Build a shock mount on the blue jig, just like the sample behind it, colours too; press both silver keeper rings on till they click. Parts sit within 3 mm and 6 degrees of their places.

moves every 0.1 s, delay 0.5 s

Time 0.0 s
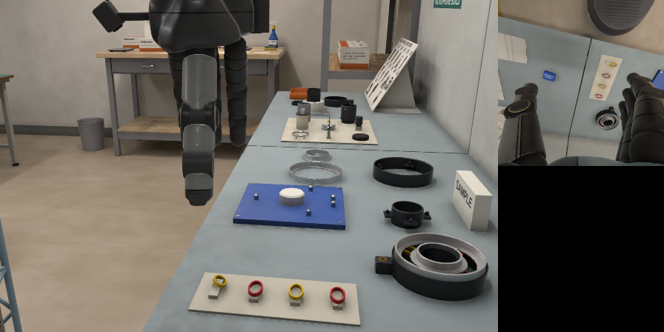C519 R487538370500600500500500600152t500408676i530590678m500590678r470590678e447362393

hold
R500502500
R500507500e500507500
R500513500e499514501
R500519501e499520501
R500524501e501523499
R500528500e504526498
R500525499e502524499
R500522500e500522500
R499520501e499521500
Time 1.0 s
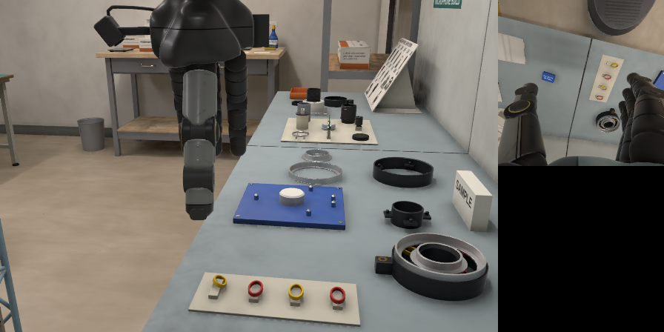C519 R487543370500600500500500600152t500408676i530590678m500590678r470590678e447368393

R499520501e500521500
R500520500e500520500
R500521500e501521500
R500520500e500521500
R500520500e499520500
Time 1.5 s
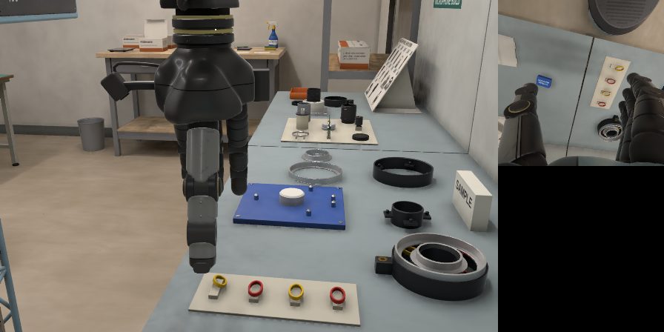C519 R487558370500600500500500600152t500408676i530590678m500590678r470590678e448380393

R500519500e499520500
R500517500e498518502
R500511500e497513503
hold
hold
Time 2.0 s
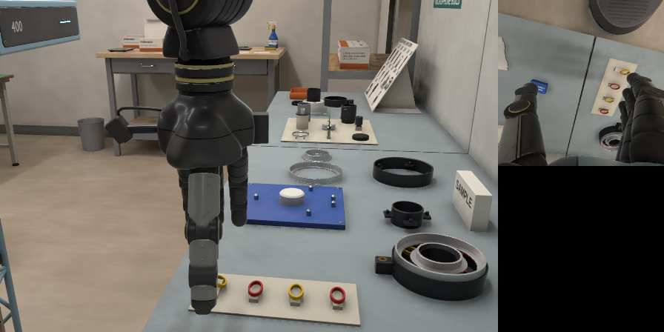C519 R487569370500600500500500600152t500408676i530590678m500590678r470590678e448392393

hold
hold
hold
R502490504
R506480510
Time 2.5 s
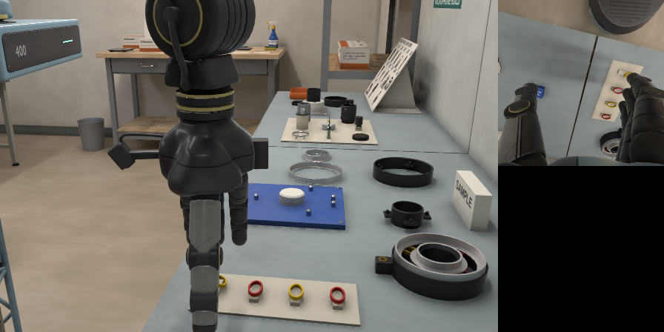C519 R487572370500600500500500600152t500408676i530590678m500590678r470590678e447397394

R516479523500501500500
R524486535500503500500
R529495543500504500500
R530500547500504500500
R530503548500504500500
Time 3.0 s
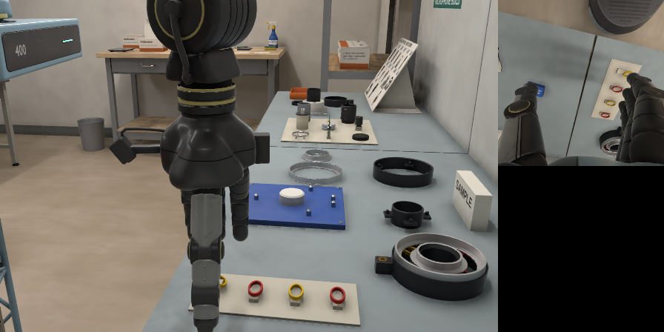C519 R488568372500600500500500600152t500408676i530590678m500590678r470590678e446394396

R530504547500505500500
R531504546500506500500
R531503546500506500500
R530504546500506500500
R530505545500506500500
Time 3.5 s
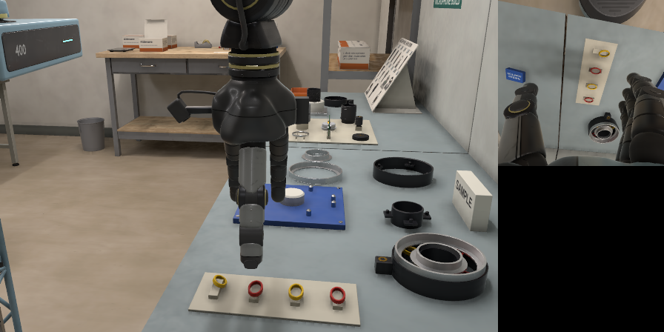C519 R504565397500600500508500600152t500408676i530590678m500590678r470590678e455392412

R531505545501507500500e519510535
R531505545501507500500e518511535
R531505546500507499500
R531504547500507499500
R530504547500508500500
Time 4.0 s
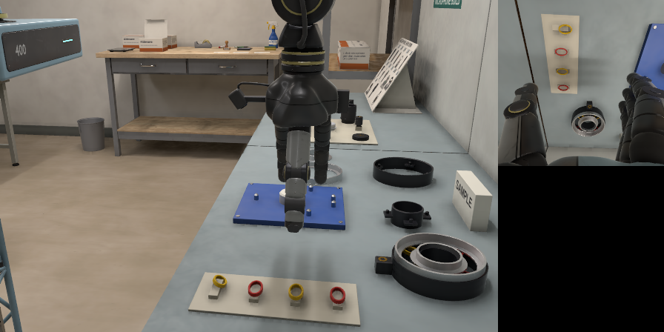C519 R520567419500600499519501598152t500408676i530590678m500590678r470590678e467396431

R530504545500508500500
R530505544500507500500
R531505544500507499500
R530505545500507499500
R530505545500507499500
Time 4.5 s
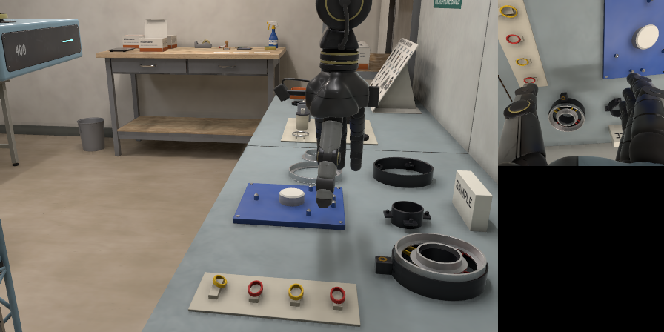C519 R537570444500600500533500594152t500408676i530590678m500590678r470590678e476402450

R531505546500507499500
R532505547500507500500
R531505547500507500500e509525533
R530505546500506499500e507525532
R529504546501505499500e507526528
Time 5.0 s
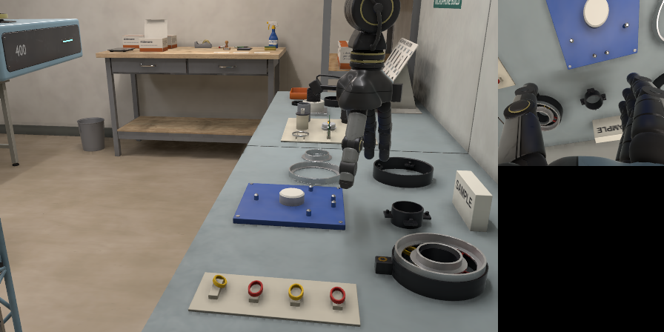C519 R554573468500600500546500589152t500408676i530590678m500590678r470590678e483412467

R529504545501505499500e507527526
R531505546500505499500e508532526
R531506547500504499500
R530507545500504499500
R529508543500503499500
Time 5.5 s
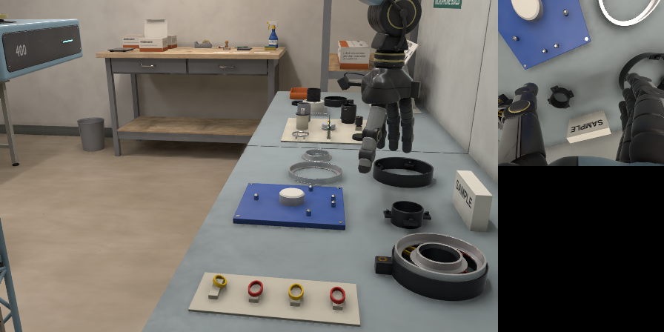C519 R570575493499600500557501582152t500408676i530590678m500590678r470590678e488426484

R526512539501502499500
R522516533
R513517519
R505515508
R501509502
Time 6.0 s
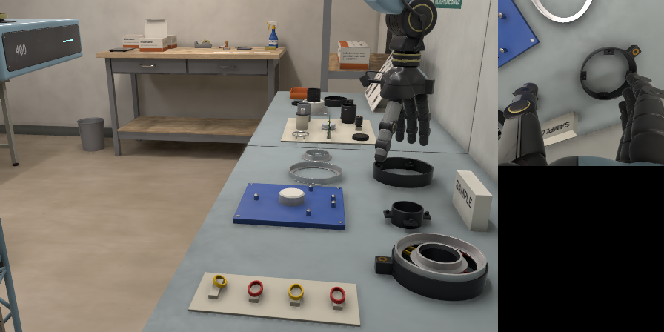C519 R589579520499600499563501577152t500408676i530590678m500590678r470590678e492447497

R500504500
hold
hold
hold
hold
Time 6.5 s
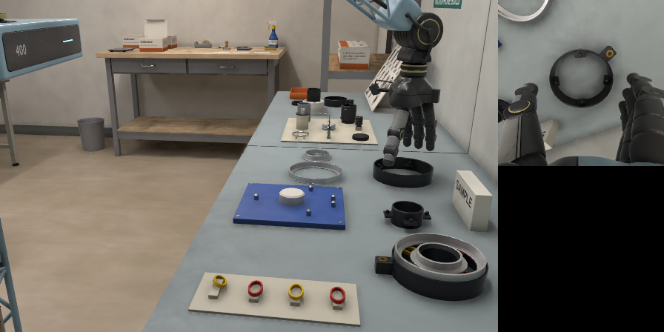C519 R593586528500600500564500577152t500408676i530590678m500590678r470590678e495463500

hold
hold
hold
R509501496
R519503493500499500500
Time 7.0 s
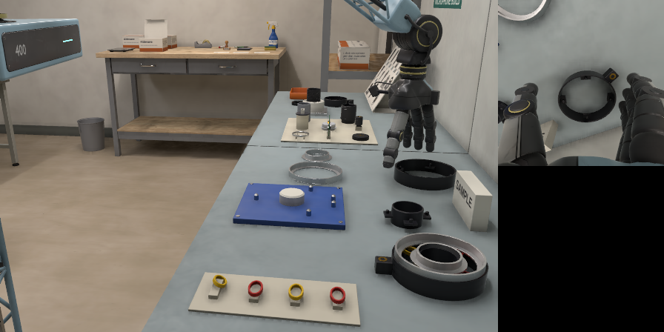C519 R593586528500600500564500577152t500408676i530590678m500590678r470590678e495462500

R523504491
R522504492500499500500
R521502493
R518502493
R513502493500499499500
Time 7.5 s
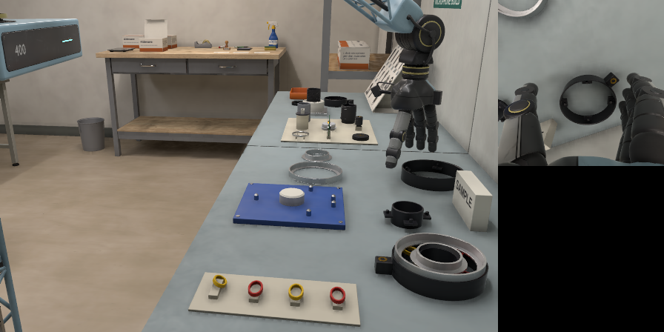C519 R599587526500600500563500578152t500408676i530590678m500590678r470590678e496468498

R506501497
R502500500
hold
hold
hold
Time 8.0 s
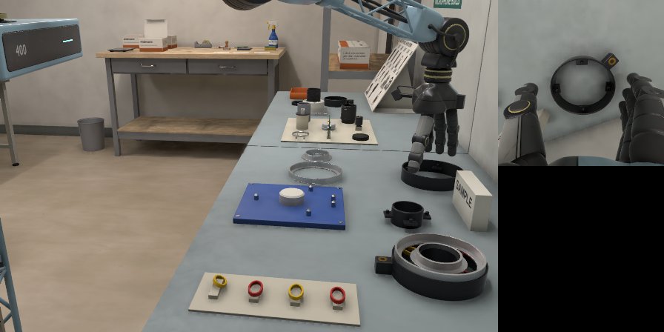C519 R607588522500600500562500579152t500408676i530590678m500590678r470590678e499491492

hold
R500501499e499521498
R500502499e498532495
R499504502500500500500e499528495
Re500512499
hold
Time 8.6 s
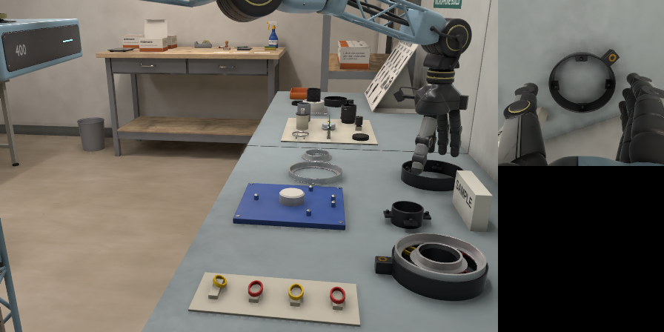C519 R608588522501600500562500579152t500408676i530590678m500590678r470590678e498494492

R500498499
hold
hold
Rt500501500i500499500m500499500r500499500
R499499500t500505500i500495500m500495500r500495500
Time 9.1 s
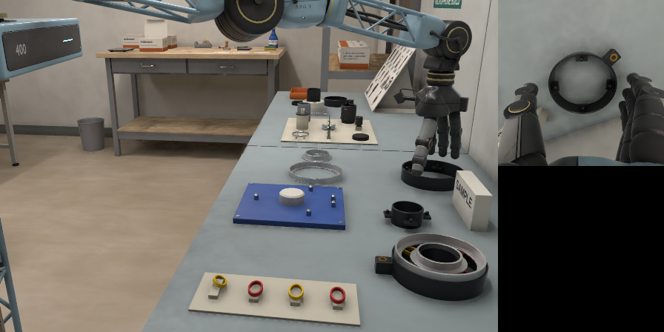C519 R608589522500600500562500578152t500408676i530590678m500590678r470590678e498502490

Rt500508500i500492500m500492500r500492500e501497501
Rt500510500i500490500m500490500r500490500e502491502
Rt500510499i500490499m500490499r500490499e502486504
Rt500509499i500490499m500490499r500490499e502488503
Rt500507500i500497500m500497500r500497500
